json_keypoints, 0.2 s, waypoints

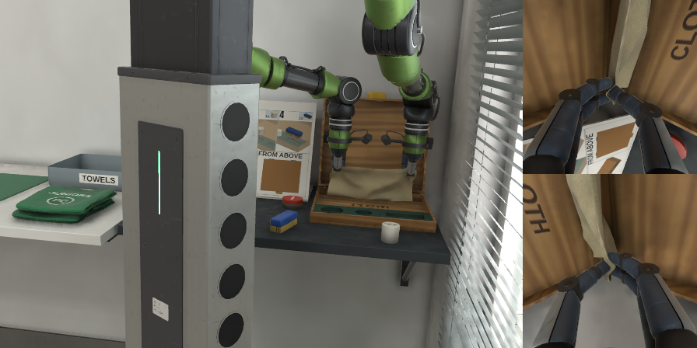R 637 -48 103, 53 35 -77, 65 42 64, 0, tips 0 -6 145, 12 4 147, -12 6 148. L 532 115 104, 53 35 -77, -65 -42 -64, 0, tips 0 6 146, 12 -5 147, -12 -5 147. Base. Camera -748 -755 429, 72 65 -23, 68 -74 3
{"right": {"points": [573.4, -89.9, 196.0, 630.5, -52.1, 97.0, 643.5, -43.7, 109.7], "thumb": [0.0, -5.8, 145.5], "index": [11.5, 3.9, 147.3], "middle": [-11.5, 6.2, 147.8]}, "left": {"points": [468.2, 72.9, 196.9, 525.2, 110.9, 97.9, 538.3, 119.3, 110.6], "thumb": [0.0, 6.2, 146.3], "index": [11.5, -5.4, 147.3], "middle": [-11.5, -4.8, 146.6]}, "base": [0.0, 0.0, 0.000]}

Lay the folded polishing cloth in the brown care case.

{"right": {"points": [529.1, -117.7, 149.0, 590.7, -77.8, 53.6, 603.2, -69.8, 67.1], "thumb": [0.0, 21.1, 128.7], "index": [11.5, -18.4, 135.0], "middle": [-11.5, -17.9, 135.1]}, "left": {"points": [423.3, 45.6, 149.3, 484.8, 85.9, 53.9, 497.2, 93.9, 67.4], "thumb": [0.0, -23.4, 128.2], "index": [11.5, 17.5, 134.8], "middle": [-11.5, 15.4, 135.2]}, "base": [-0.1, 0.3, 0.000]}
